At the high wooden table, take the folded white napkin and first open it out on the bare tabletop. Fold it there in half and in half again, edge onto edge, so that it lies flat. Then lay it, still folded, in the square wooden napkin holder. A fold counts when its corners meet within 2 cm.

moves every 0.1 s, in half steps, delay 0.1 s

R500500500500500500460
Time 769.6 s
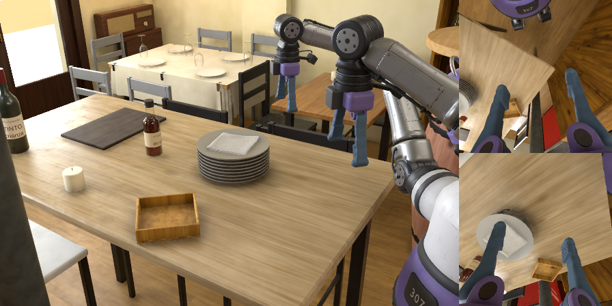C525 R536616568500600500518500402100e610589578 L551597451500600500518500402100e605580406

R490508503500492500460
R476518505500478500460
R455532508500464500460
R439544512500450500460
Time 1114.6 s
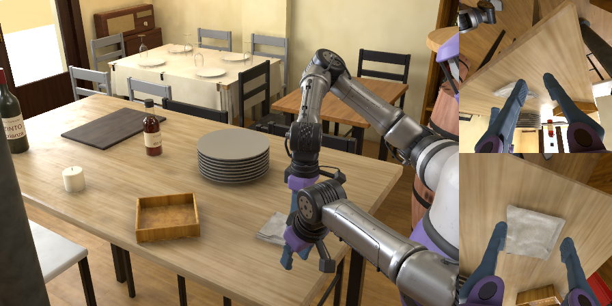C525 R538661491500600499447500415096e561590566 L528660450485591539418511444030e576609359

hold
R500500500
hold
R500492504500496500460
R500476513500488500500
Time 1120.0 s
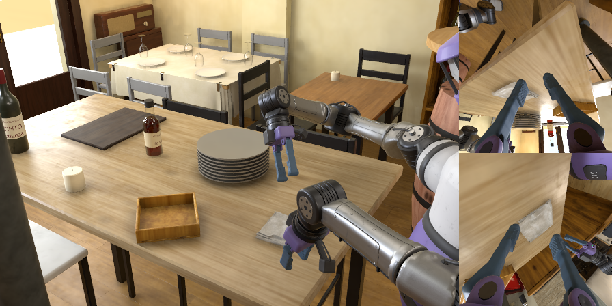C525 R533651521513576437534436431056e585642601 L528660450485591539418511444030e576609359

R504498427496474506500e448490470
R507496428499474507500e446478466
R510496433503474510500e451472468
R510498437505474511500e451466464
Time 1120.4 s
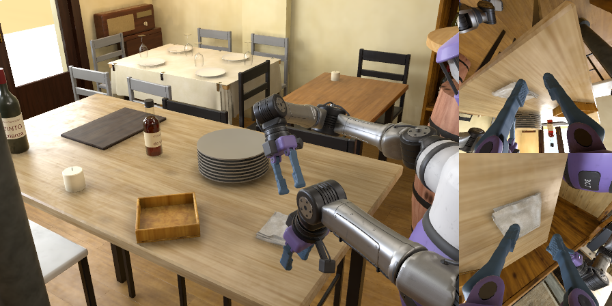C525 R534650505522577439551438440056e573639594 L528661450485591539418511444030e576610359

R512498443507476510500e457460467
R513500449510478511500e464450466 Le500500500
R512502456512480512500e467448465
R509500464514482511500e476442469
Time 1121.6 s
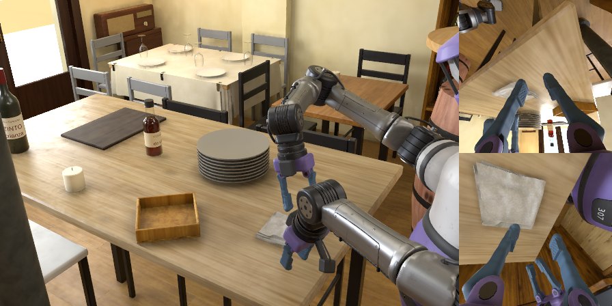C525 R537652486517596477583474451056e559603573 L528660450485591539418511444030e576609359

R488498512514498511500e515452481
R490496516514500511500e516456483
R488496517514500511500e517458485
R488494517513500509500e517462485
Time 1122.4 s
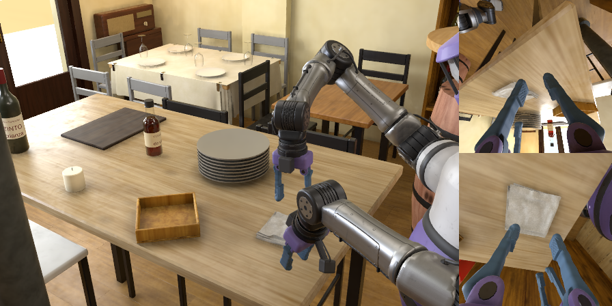C525 R532650493503600496585495448056e566585566 L528660450485591539418511444030e576609359

R494496510506502504500e510484493
R495498507504500503500e508488494
R498498505
R499498503501500502500
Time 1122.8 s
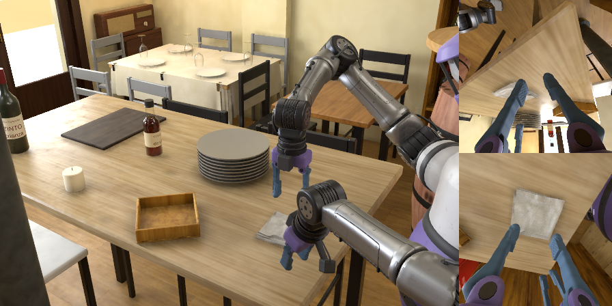C525 R531649495500600499585499447056e568581565 L528660450485591539418511444030e576609359

hold
hold
R499518498498500501500e490516507
R499540498496500502500e480532514
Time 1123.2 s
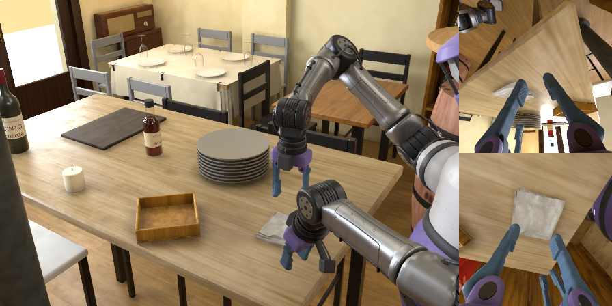C525 R531649495500600500585500447056e569581565 L528660450485591540418511444030e576609359

R500558500495500503500e478540519
R500568500493502503500e476548523
R499572498493500503500e478546519
R499570498494500505500
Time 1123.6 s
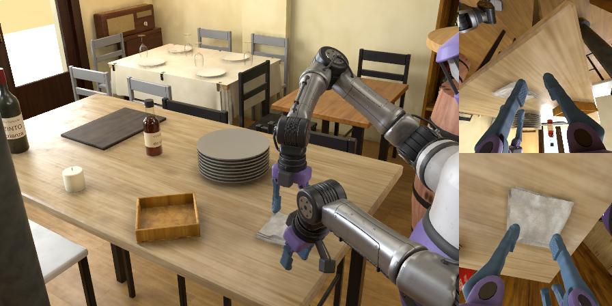C525 R531663495498600495585500447056e564590569 L528660450485591540418511444030e576609359

R499548498
R500526500498500501500
R500514500
R500512500e494516505
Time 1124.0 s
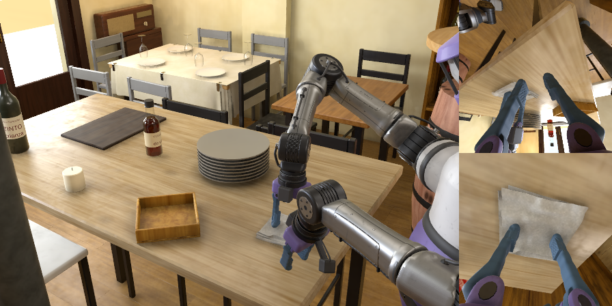C525 R531672495496600493585500447056e561595570 L528660450485591540418511444030e576609359

R500508500e494518505
R500506500e496514506
R500508500
hold
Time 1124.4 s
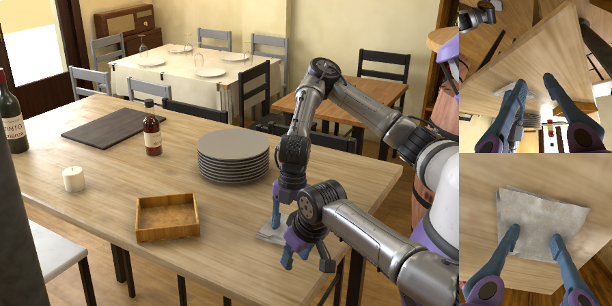C525 R531673494495600493585500447056e560598571 L528660450485591539418511444030e576610359

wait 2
R500508500500500500490
R500506500500500500490
R500506500500500500490
R499508503500500500490
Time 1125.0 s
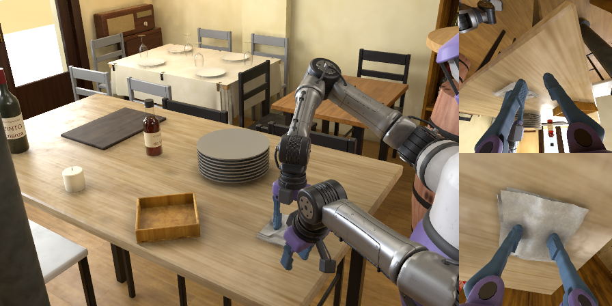C525 R531673494495600493585500447046e560598571 L528660450485591540418511444030e576610359

R499508503500500500490
R501506502500500500490
R501506502500500500490
R498506501500500500490
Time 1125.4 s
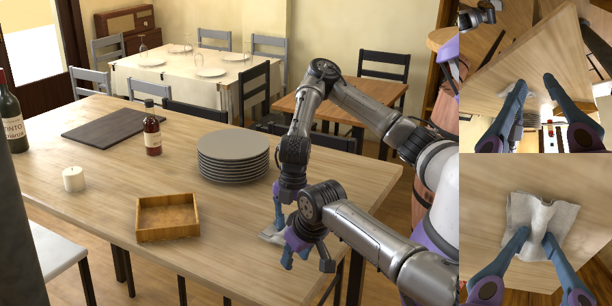C525 R531673494495600493585500447027e560598571 L528660450485591540418511444030e576610359

R498508501502500499490
R500506500502500499491
R500506500500502500492
R501506502500502500495
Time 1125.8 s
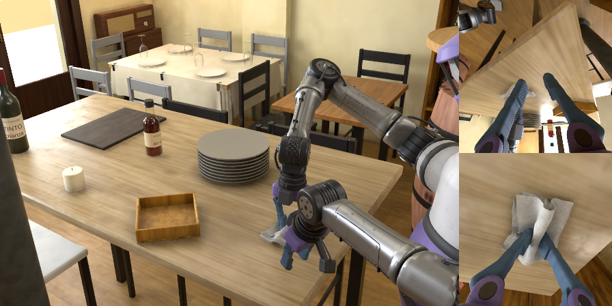C525 R531674494495600493585500447007e560598571 L528660450485591540418511444030e576610359

R501506502
hold
hold
R500506500
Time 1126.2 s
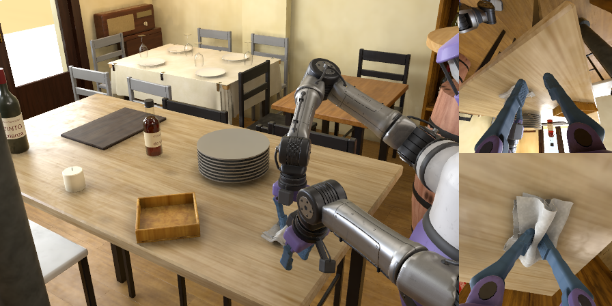C525 R531674494495600493585500447003e560598571 L528660450485591539418511444030e576610359

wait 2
R500498500
R498484501
R496464502
R488438503
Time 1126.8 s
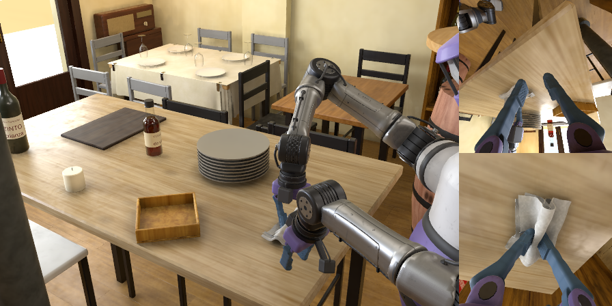C525 R530672495495600493585500447003e560598571 L528661450485591539418511444030e576610359

R476420505
R460426508500504500500e511478495
R444442509500510500500e503480488
R432464511499522503500e495490485
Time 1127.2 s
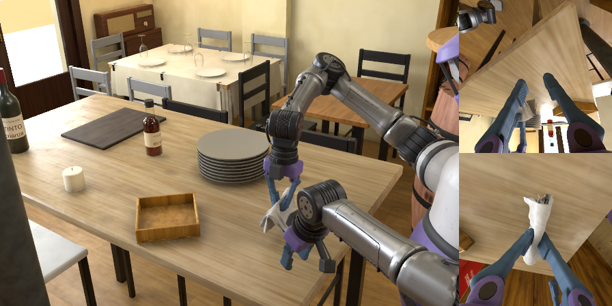C525 R524656496495600493583500445003e563594571 L528660450485591539418511444030e576610359

R424484513497532504500e489496483
R416492514498536505500e485500478
R409490515498536505500e482500471
R408490516498536505500e480502468
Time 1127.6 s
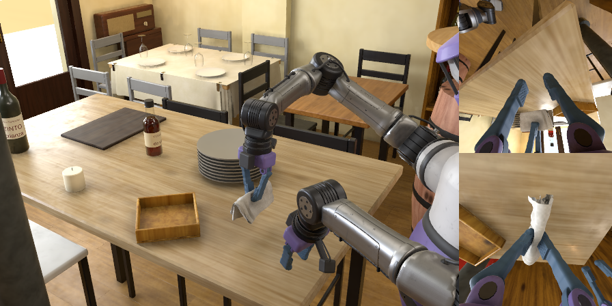C525 R506651499492599493568501426003e560593567 L528660450485591539418511444030e576609359

R409490515498536505500e478502464
R412492516498536505500e477504462
R414494515499534507500e476508460
R412500516499530507500e471516454
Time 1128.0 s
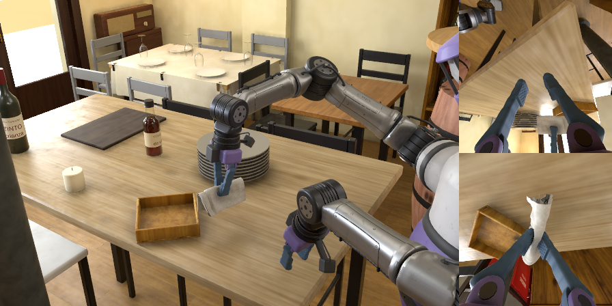C525 R486649503487599494545501411003e555594559 L528660450485591539418511444030e576609359

R409504518498526505500e469522446
R407506519498528505500
R407510519498530505500
R417520516500526504500
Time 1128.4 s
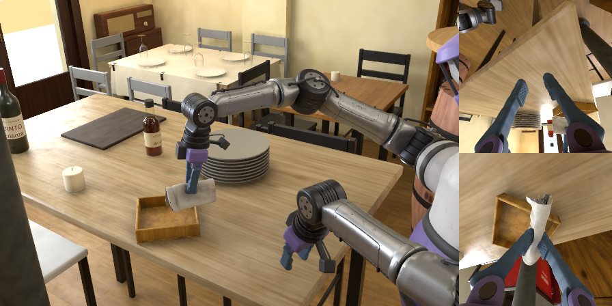C525 R466650507484599496525500403003e548599547 L528660450485591539418511444030e576610359

R431530514500520504500
R454538507
R476542501501504502500
R490528498
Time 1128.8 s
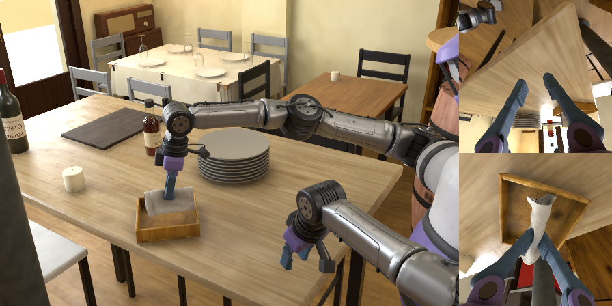C525 R453657510482598498513500401003e541611531 L528660450485591539418511444030e576610359

hold
hold
hold
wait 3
R495508504499500503500
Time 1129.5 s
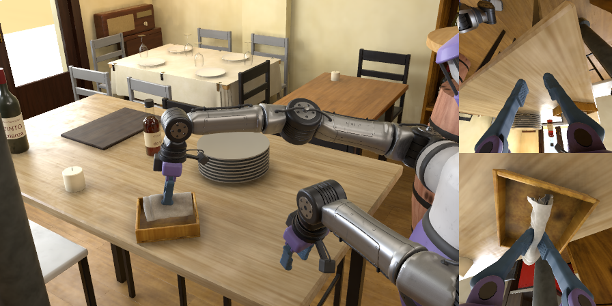C525 R452659509481598498513500401003e540613529 L528660450485591539418511444030e576610359

R490516507
R493520508499500503500
R498520501
R502516495
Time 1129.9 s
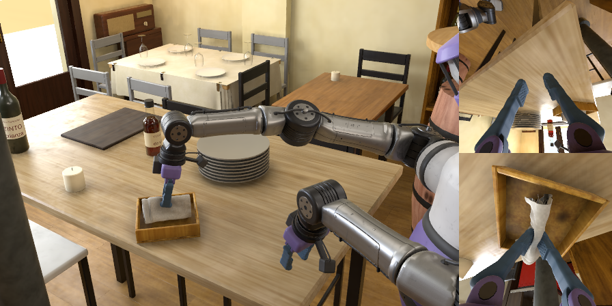C525 R451662511480598498513500401003e540614531 L528660450485591540418511444030e576610359

R502514486
R502512481
R502510481
R502508490
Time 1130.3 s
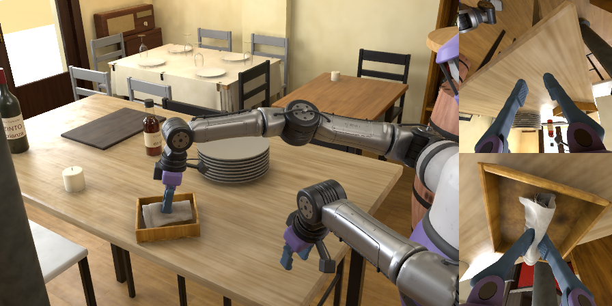C525 R452666508479598498513500401003e540615532 L528660450485591540418511444030e576610359

R501508502
R498508510
R498508514e499496503
R498508514
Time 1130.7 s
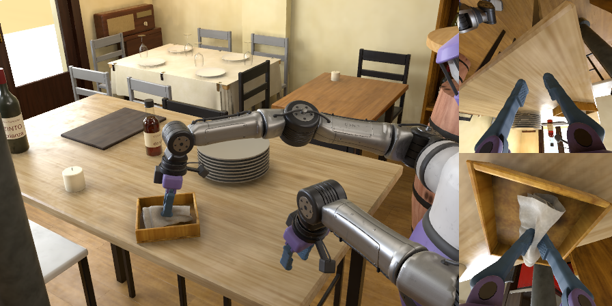C525 R452667508479598498513500401003e540616532 L528660450485591539418511444030e576610359

R499508512
R500510504
R499510498
hold
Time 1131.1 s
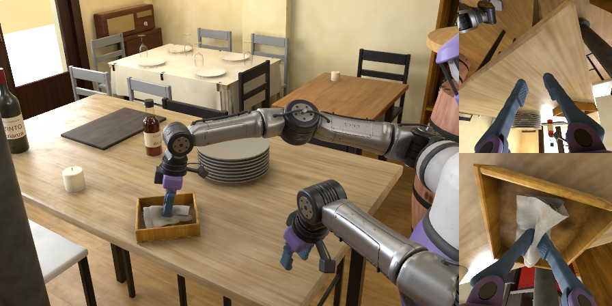C525 R451669510479598497513500401003e540615533 L528660450485591539418511444030e576610359

R499502498
R500502500
hold
hold
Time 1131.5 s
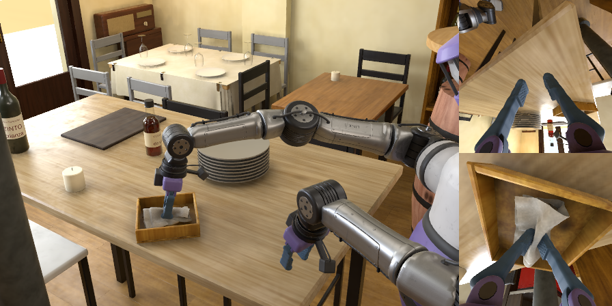C525 R451670510479598498513500401003e540616533 L528660450485591539418511444030e576610359

hold
hold
R499492503500498500500
R499484507502496499500
R500482509502492499500
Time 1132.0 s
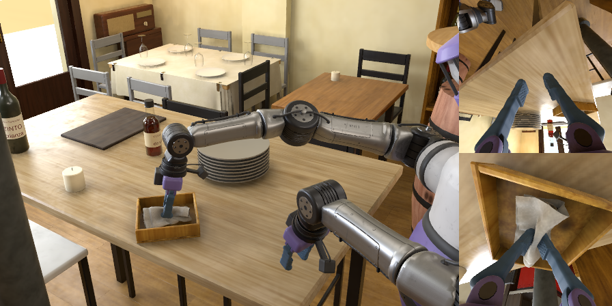C525 R451669510479598497514500401003e540616533 L528660450485591539418511444030e576610359

R498486510503488501500
R497496512503486501500
R498502514504484500500
R498508514504482500500
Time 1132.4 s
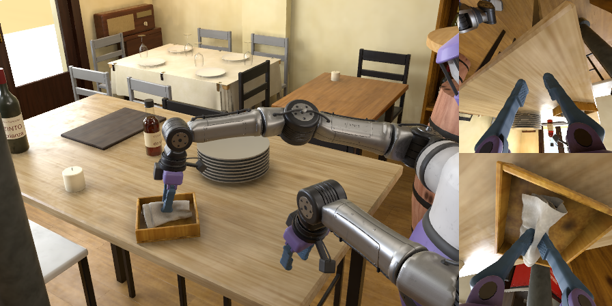C525 R451667513479598498523502403003e540615533 L528660450485591539418511444030e576610359

R499510512503484501500
R499512512503488501500
R498512510
R499512507500498500500
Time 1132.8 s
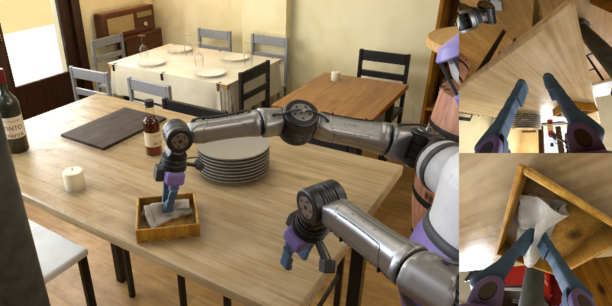C525 R451669515479598498534505406003e540616535 L528660450485591539418511444030e576610359

R500510504
hold
hold
hold
R500502496500504500500
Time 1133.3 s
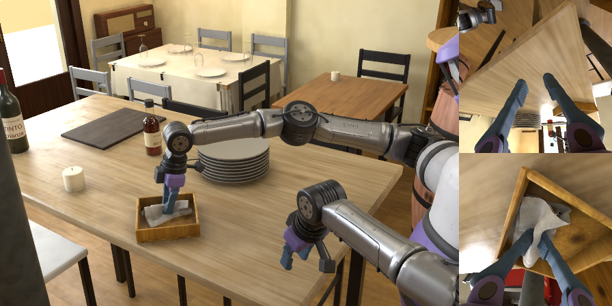C525 R451671516479598497534505406003e540617536 L528660450485591539418511444030e576610359

R501504493499508498500
R501504488497510499500
R501502484497512499500
R503502483497516499500
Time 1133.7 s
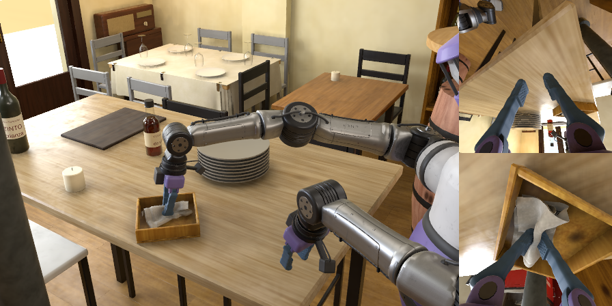C525 R451671515480598498530504405003e540617535 L528660450485591539418511444030e576610359

R503502483496518500500
R501500484496516502500
R502500486497512499500
R503502488497510499500
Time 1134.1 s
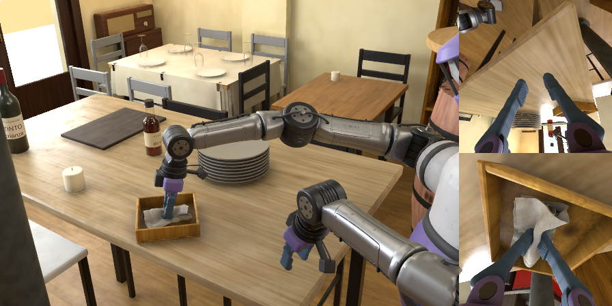C525 R451671511479598498518501402003e540617534 L528660450485591539418511444030e576610359

R500502491
R499502498500502500500
R501504497
R500504500
